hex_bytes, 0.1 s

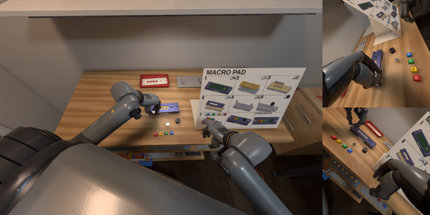R 213 542 188, 1 100 -5, -16 5 99, 31, tips 17 23 123, 26 71 125, 6 71 125, -13 40 67. L -41 536 336, 0 100 0, -82 0 -57, 6, tips 16 -35 123, 25 -59 125, 6 -57 124, -14 -43 56. Head 22 56. Camera 596, 0 83 56, 100 0 0

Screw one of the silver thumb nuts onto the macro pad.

800800800800800800ACD80080080080080080080080080080080080079B7E77FC7FD7ED7D5FFF800800800800800800800800800800800800800800
